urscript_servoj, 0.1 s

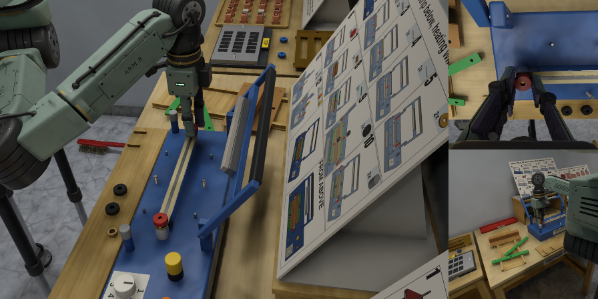R joints 73 86 -65 122 100 -113 53, 601 -102 112, 0 1 -100, -4 -100 -1, 22. Torso joints 604. Base. Camera 793 -821 660, -13 76 -64, 99 14 -4
servoj([1.2701, 1.5008, -1.1394, 2.1278, 1.7485, -1.9651, 0.9170])
rq_move(207)
set_torso([0.604])
set_base([0.000, 0.000, 0.0000])

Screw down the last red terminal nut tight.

servoj([1.2706, 1.5017, -1.1400, 2.1279, 1.7488, -1.9640, 0.9343])
rq_move(255)
